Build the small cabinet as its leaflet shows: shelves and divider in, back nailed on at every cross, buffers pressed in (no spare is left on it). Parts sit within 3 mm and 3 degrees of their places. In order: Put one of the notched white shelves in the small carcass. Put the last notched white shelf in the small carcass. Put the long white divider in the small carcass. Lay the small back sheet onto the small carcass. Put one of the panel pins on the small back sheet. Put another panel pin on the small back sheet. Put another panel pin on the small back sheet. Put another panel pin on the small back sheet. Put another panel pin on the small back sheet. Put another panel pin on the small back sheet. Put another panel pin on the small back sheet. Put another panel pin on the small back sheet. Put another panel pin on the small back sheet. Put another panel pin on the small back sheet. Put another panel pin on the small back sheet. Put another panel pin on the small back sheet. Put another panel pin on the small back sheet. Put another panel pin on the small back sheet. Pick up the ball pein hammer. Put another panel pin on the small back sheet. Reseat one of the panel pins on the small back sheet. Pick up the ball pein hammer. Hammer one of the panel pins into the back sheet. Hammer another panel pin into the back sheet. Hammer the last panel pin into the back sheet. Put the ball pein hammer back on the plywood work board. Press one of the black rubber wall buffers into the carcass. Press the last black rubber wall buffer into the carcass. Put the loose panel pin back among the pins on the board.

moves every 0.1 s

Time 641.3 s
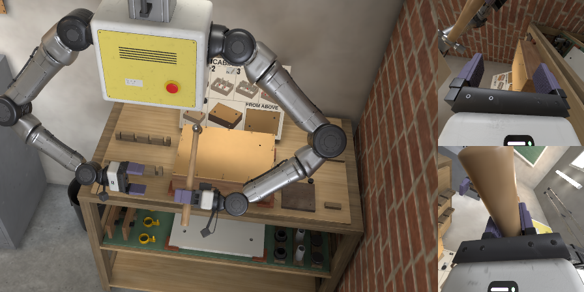C547 R481789467401500511493420440030e590750494 L454804494599501488499600500094e343767534

R496593503444500506500
R498583502451499505500
R503521499492499500500
R504454500529499495500
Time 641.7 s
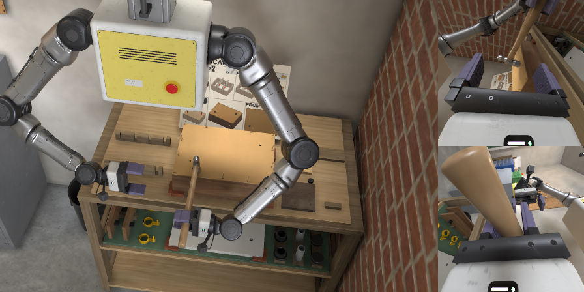C547 R480816468401499512500401489033e577767501 L453804494599501488499600500094e343767534

R502416501548499493500
R496416502552500494500
R495446501535500496500
R497480501
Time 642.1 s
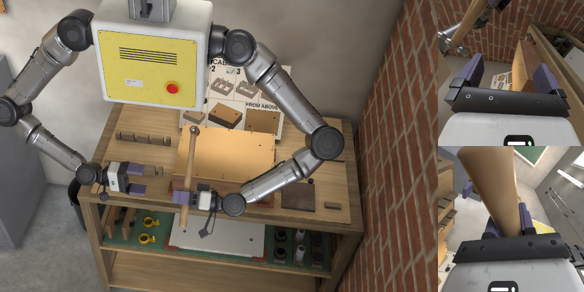C547 R479788468401501511493424436030e590749494 L454805494599501488499600500094e343767534

R500498502
hold
R501504499499500500500
R502532499481500502500
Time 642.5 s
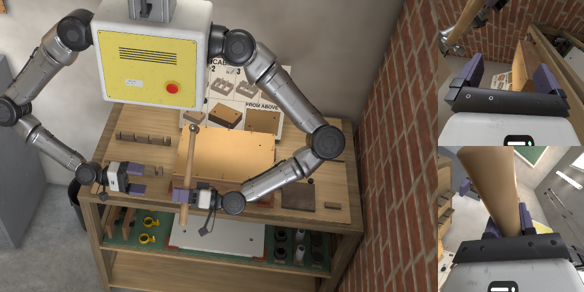C547 R479786468401501511492425434030e590749494 L454805494599501488499600500094e343767534

R503565500460500505500
R502588501446500506500
R501582500451499505500
R501521500492499500500
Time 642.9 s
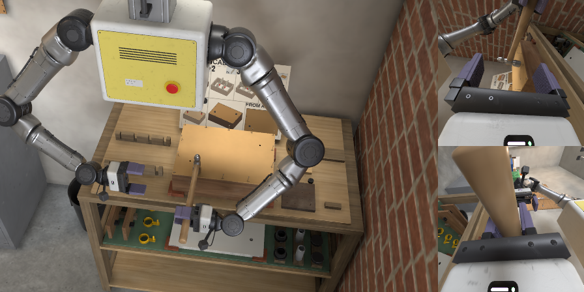C547 R480816468401498512501400492033e577767501 L454805494599501488499600500094e343767534

R503454500530500495500
R502417500549499493500
R497416500552499494500
R494446501535500496500
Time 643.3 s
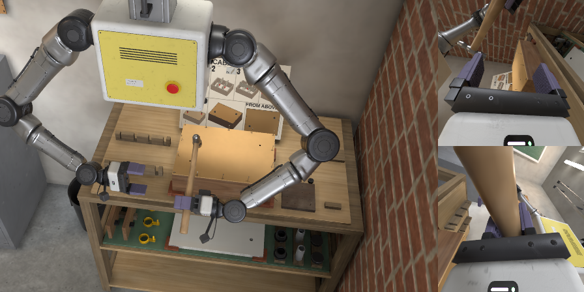C547 R481796468401501511494414449030e589752495 L454805494599501488499600500094e343767534

R497479501
Re500501502
hold
R500499500
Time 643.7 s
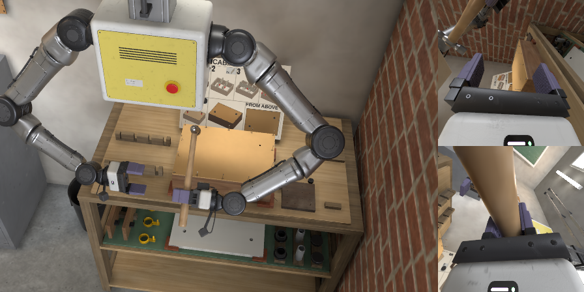C547 R479787468401500511492426434030e590749494 L454805494599501488499600500094e343767534

R500505500499500500500
R501533500481500502500
R501565500460500504500
R500586502448499505500
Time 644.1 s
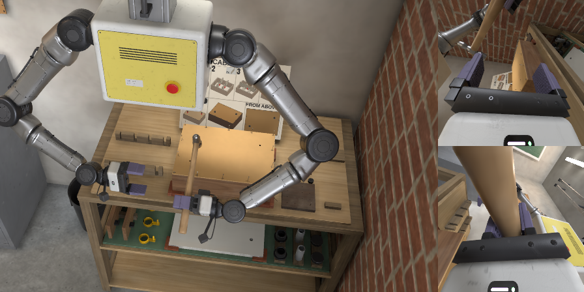C547 R480800468401500512495409459030e586757497 L454805494599501488499600500094e343767534

R501584502451499505500
R502526501488499501500
R503458500528499495500
R502417501549499493500
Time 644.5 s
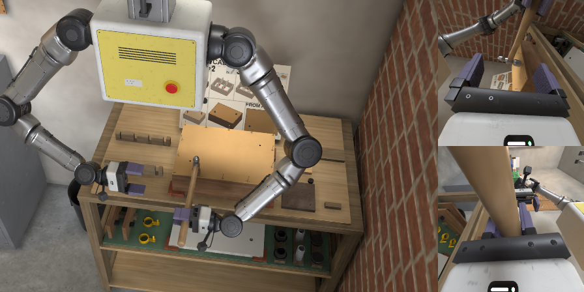C547 R480811469401500511498402478031e581764500 L453805494599501488499600500094e343767534

R498413501554500494500
R495441501537500496500
R497476501516500499500
hold
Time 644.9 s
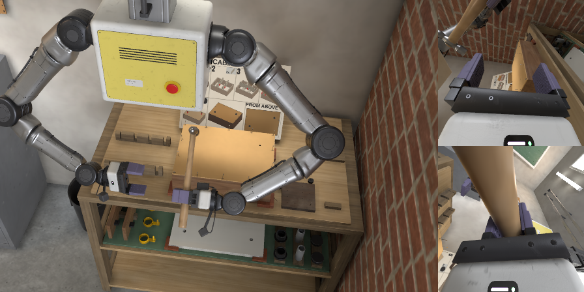C547 R479787469401501511492426433030e590749494 L454805494599501488499600500094e343767534

hold
R501533500480500502500
R503567501458500504500
R503590504445500506500
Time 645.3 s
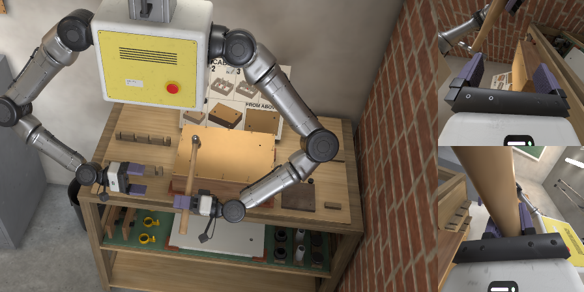C547 R480800469401500512495409459030e586758498 L454805494599501488499600499094e343767534

R502582503451499505500e459549525
R502526500487499500500
R502459500525499495500
R502420501546499494500
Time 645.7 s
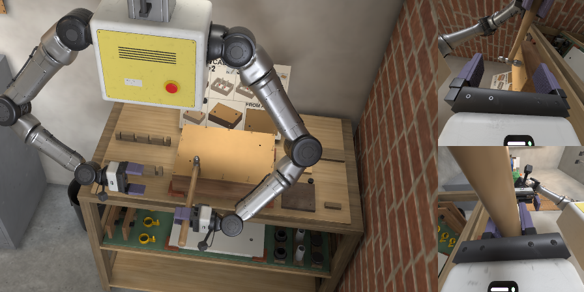C547 R480815469401499512499401485030e581764501 L453804494599501488499600500094e343767534

R498414500553500494500
R495440500538500496500
R497473501517500499500
R500496503
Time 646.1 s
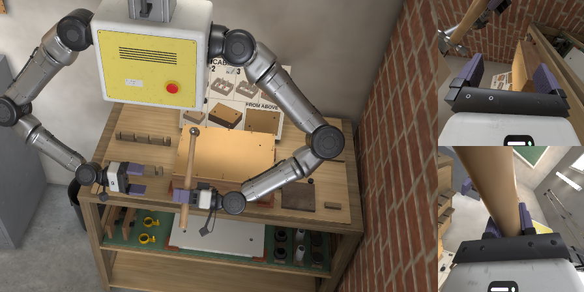C547 R479787469401501511492427433030e591750495 L454805494599501488499600500094e343767534

hold
hold
R501498507502500499500
R501497518
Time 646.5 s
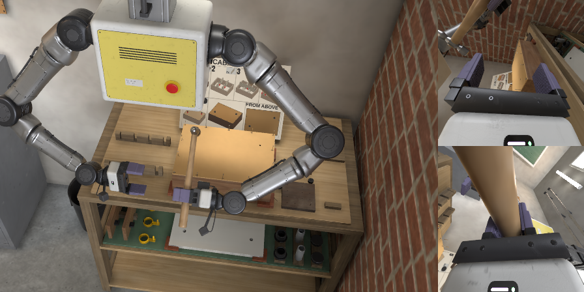C547 R480787470401500511493426434030e591750496 L454804494599501488499600500094e343767534

R502498518
R501501508501501500500
R500527495485501502500
R499560488463500504500
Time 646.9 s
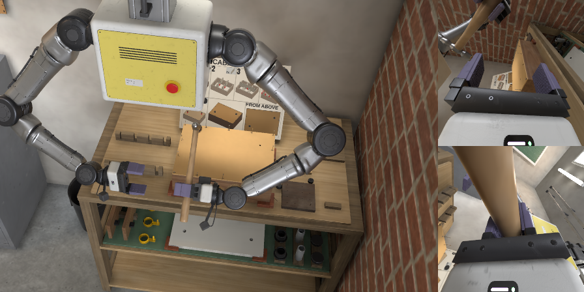C547 R480788475401500512492424435030e591751498 L454805494599501488499600500094e343767534

R500583486450499505500
R501587486448498505500
R501544485476498502500
R500476484517499496500
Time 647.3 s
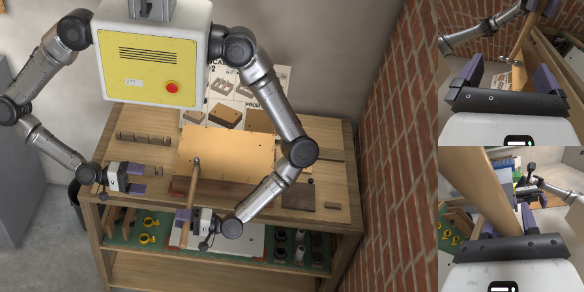C547 R480819470401498512501400495037e576769503 L454804494599501488499600500094e343767534

R501427496544500494500
R502413520553500493500
R500432533544500495500e536460501
R499465523524500498500
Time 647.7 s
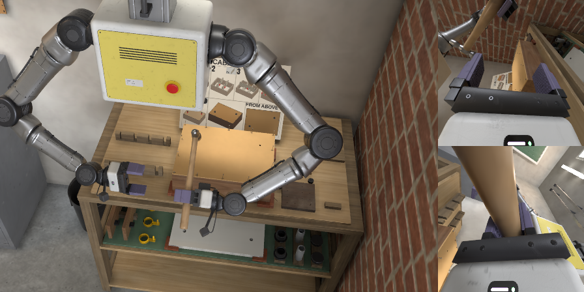C547 R480790474401501511492423437030e591751498 L454805494599501488499600500094e343767534

hold
hold
hold
R503532493480500502500
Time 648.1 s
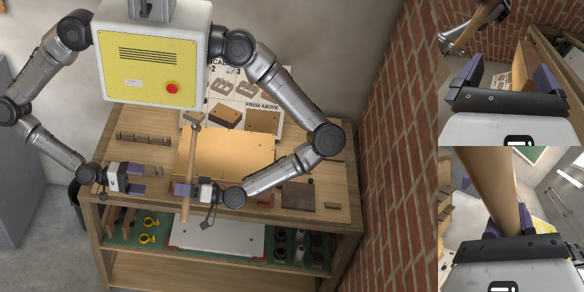C547 R480788475401500511492426433030e592750499 L454804494599501488499600500094e343767534

R505566486458500504500
R503587484446499505500
R499582486451498505500
R499530486485499501500e480514493
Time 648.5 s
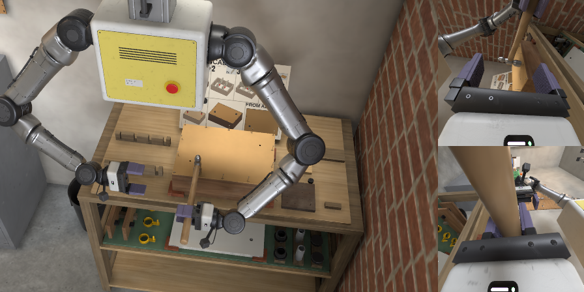C547 R481817470401498511501400492034e578768504 L454805494599501488499600500094e343767534

R501464484523500496500
R503420498545499493500
R502412525554499494500
R499437535541500495500
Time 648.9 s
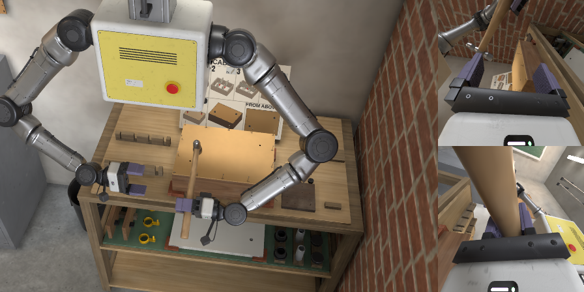C547 R481795470401501511494416446030e589753497 L454804494599501488499600499094e343767534

R499471520519500498500
hold
R500499499500501501500
hold
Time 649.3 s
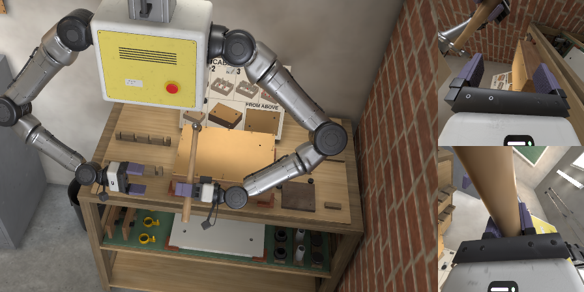C547 R481787475401500511492425434030e593748497 L454804494599501488499600500094e343767534

R500500500
R500524494486500501500
R499557487464500504500
R498581485449499506500
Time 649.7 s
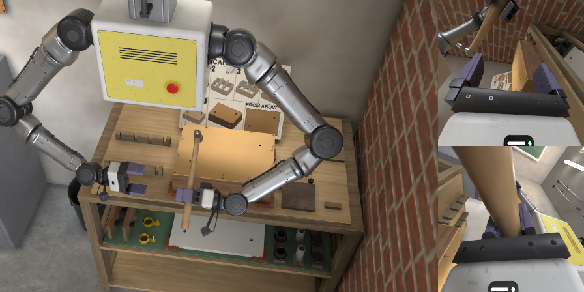C547 R482794474401500512493416446030e588755499 L454805494599501488499600500094e343767534

R498588486446498505500
R499550487472498502500
R499483485514499497500
R501430493542500494500
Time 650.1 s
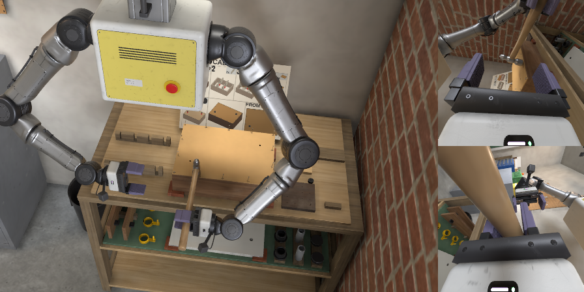C547 R480815468401499511500401486030e578766500 L453805494599501488499600500094e343767534

R502412516553500493500
R501426530548500494500
R500461524527500497500
R500488507
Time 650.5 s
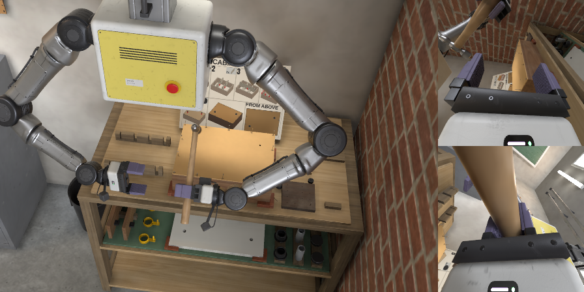C547 R481787474401501511492426433030e592748496 L454805495599501488499600500094e343767534

hold
R500500499
R500516498492500501500
R499548492471500503500
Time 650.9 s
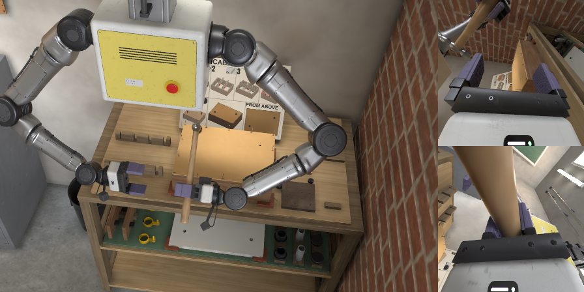C547 R481788474401500511492424435030e592750497 L454804494599501488499600500094e343767534

R499576487454500505500
R499586487449499505500
R500569488460498504500
R500508486499498499500
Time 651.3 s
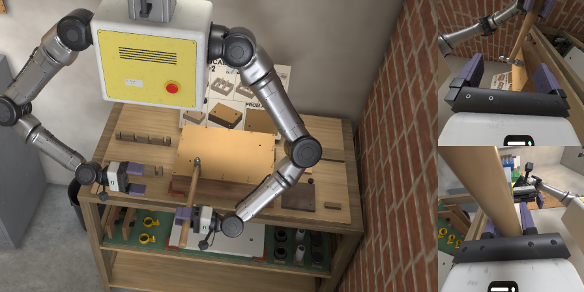C547 R480819469401498512501400493035e576768501 L454804494599501488499600500094e343767534

R501449488529499495500
R503415507548500494500
R502415529552500494500
R501446530535500496500
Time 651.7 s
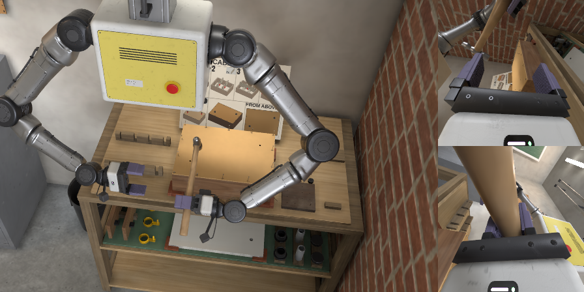C547 R481793472401501511493418442030e590752496 L454804494599501488499600499094e343767534

R500478514514500499500
hold
hold
R500534493479500502500
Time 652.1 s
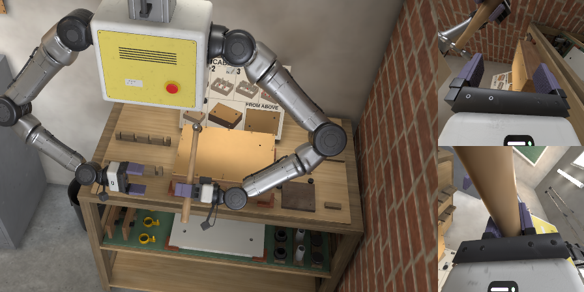C547 R481788475401500511492425434030e592749497 L454805494599501488499600500094e343767534

R500568487458500504500e470545513
R499587484447499506500
R499583485451499505500
R501535485482498501500
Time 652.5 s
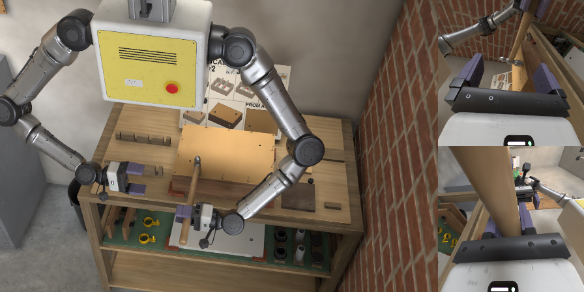C547 R481818470401498512501400493034e577768502 L454805494599501488499600500094e343767534

R501470484520499496500
R501424497543499494500
R501412522552500494500
R500431534543500495500
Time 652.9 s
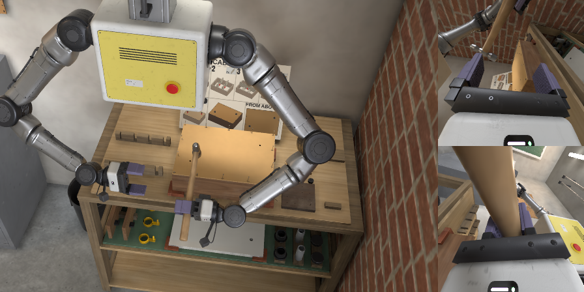C547 R481797469401500511494414449030e588755497 L454804494599501488499600499094e343767534

R500464523523500498500
hold
hold
hold
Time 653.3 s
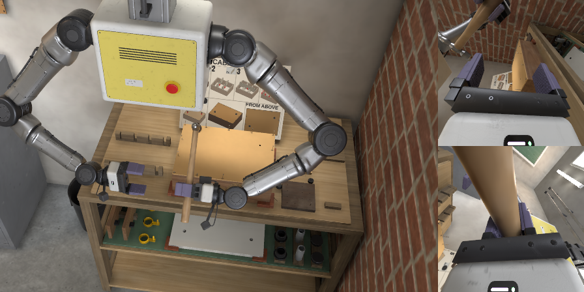C547 R481788475401500511493425434030e593749498 L454805494599501488499600500094e343767534

R501534494480500502500
R501569487457500504500
R500589486446500505500
R500586487450499505500
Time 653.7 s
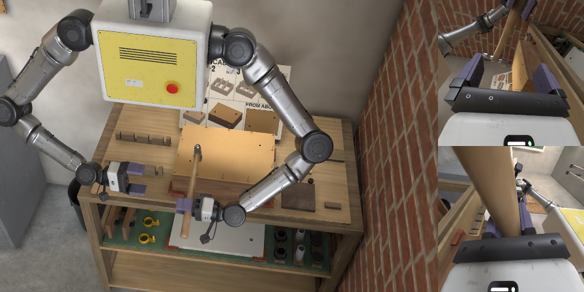C547 R481805472401499512497405470030e583763501 L454805494599501488499600500094e343767534

R501536487482499501500
R502470485521499496500
R503423498544500494500e541455486
R503413522552500494500
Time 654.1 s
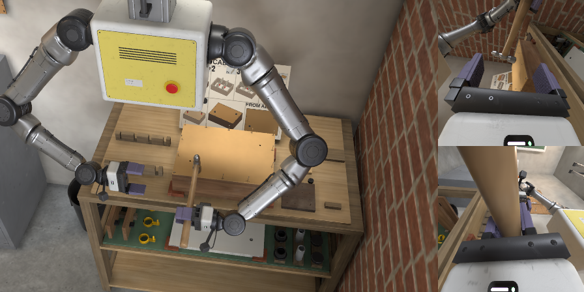C547 R482806467401500511496406466030e584760498 L454805494599501488499600500094e343767534

R501432534543500495500
R500465522523500498500
hold
hold
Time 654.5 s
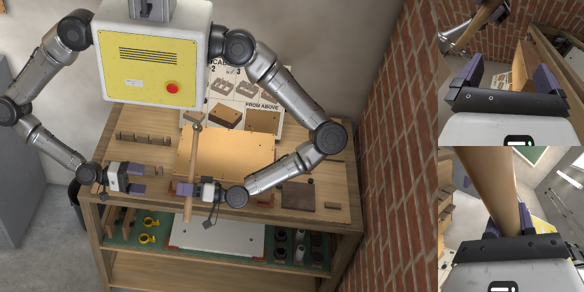C547 R482788476401500511492426434030e593749499 L454805494599501488499600500094e343767534

hold
R500532492479500502500
R500566484456500504500
R498589486444499506500
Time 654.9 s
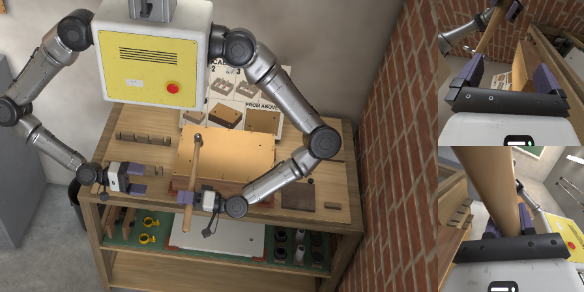C547 R482801472401500512496408461030e587757500 L454805494599501488499600500094e343767534

R498584492450499505500
R498530484486499501500e479514492
R498465471523500495500
R500422483544499493500
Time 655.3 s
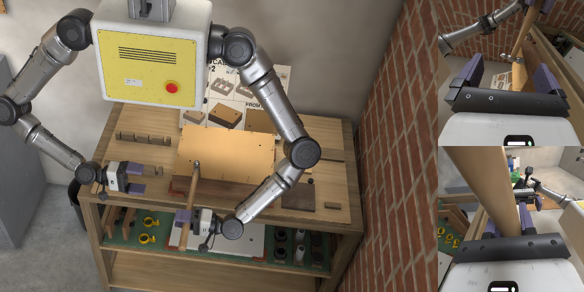C547 R480814466401500512498402481030e579764498 L453805495599501488499600500094e343767534

R502411515552499494500
R502428535546500495500
R502460525526501498500
hold
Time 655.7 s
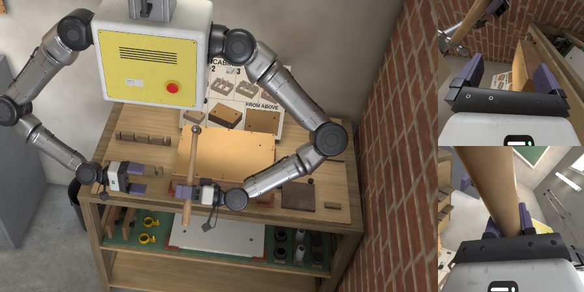C547 R481786473401501511492428431030e593747495 L454805495599501488499600500094e343767534

hold
hold
R501538499477499502500
R502576496453499505500
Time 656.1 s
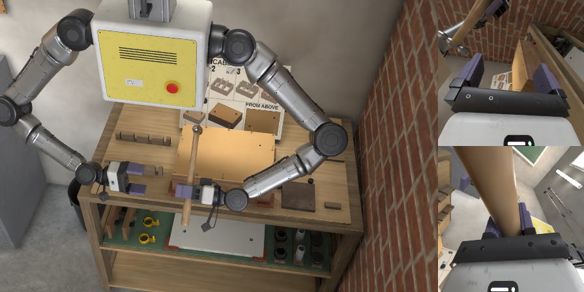C547 R482790472401500511493420440030e591749496 L454804494599501488499600500094e343767534

R501596497442500506500
R499587495448499505500
R499532483483499501500
R498468471520499495500
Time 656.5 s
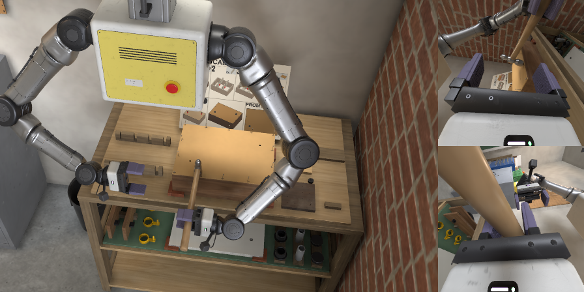C547 R481820470401498512501400495036e576768501 L453805494599501488499600500094e343767534

R500424480543499493500
R501412511552499494500
R502426532548500495500
R502459525528500497500
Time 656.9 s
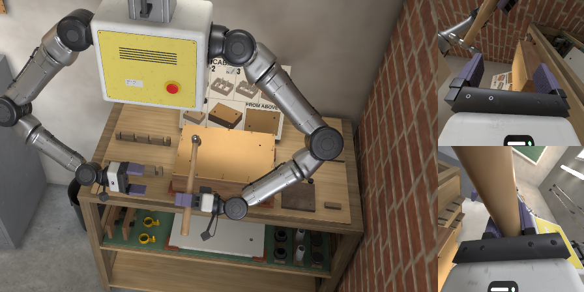C547 R481792468401501511493419442029e591748494 L454804494599501488499600499094e343767534

R501486507
hold
hold
R499538501477500503500
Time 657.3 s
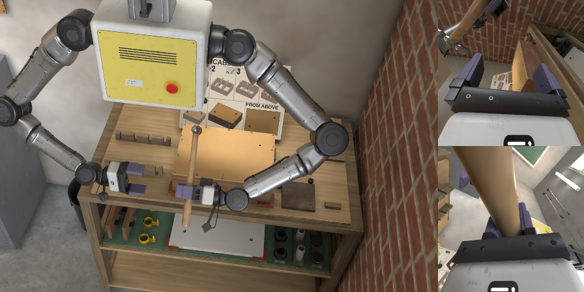C547 R482786472401501511492428431029e593746495 L454804494599501488499600500094e343767534

R499577500452500505500
R498599500440500506500
R498587497449499505500
R500528484486499501500
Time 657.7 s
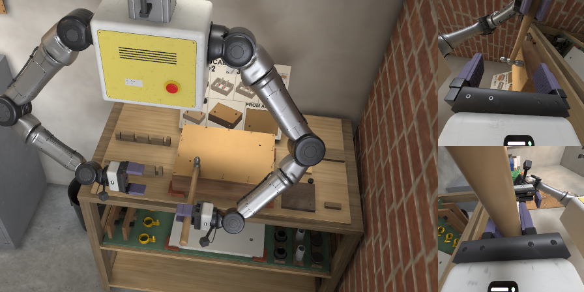C547 R481818471401499512501400495034e578767502 L453805494599501488499600500094e343767534

R501462471523499496500
R502421484545499494500
R502411515553500494500
R502429535546501495500
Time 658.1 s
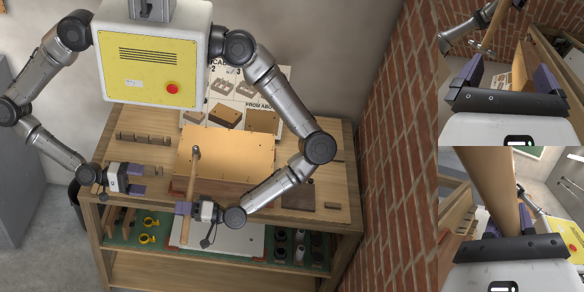C547 R481795467401500511494415448030e588752495 L454804494599501488499600499094e343767534

R502461524525500497500
R501488507508500499500
R500498499
hold
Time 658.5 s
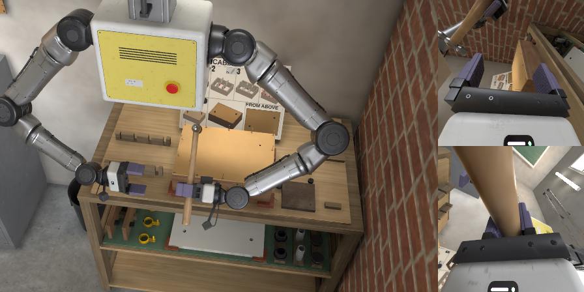C547 R482785473401501511492428431029e593746495 L454804494599501488499600500094e343767534

R500517499491500501500
R501553497467500504500e480537514
R500584497448500506500
R499596497443499506500
